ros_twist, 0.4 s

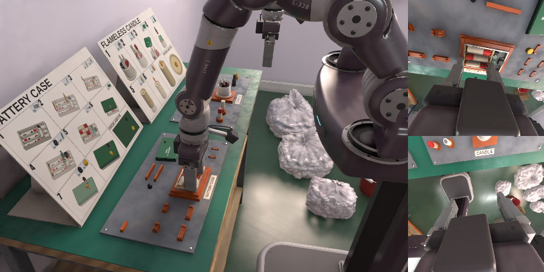R 276 -308 999, 0 0 -100, 0 -100 0, 94. L 429 136 845, 0 0 -100, -7 -100 0, 55. Camera 295 755 1418, 14 -81 -58, -98 -18 0

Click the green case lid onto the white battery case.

right_twist: {linear: {x: 0.000, y: 0.001, z: 0.000}, angular: {x: 0.00, y: 0.00, z: 0.00}}
right_gripper: {position: 0.094}
left_twist: {linear: {x: 0.006, y: -0.011, z: 0.024}, angular: {x: 0.00, y: 0.00, z: -0.04}}
left_gripper: {position: 0.066}
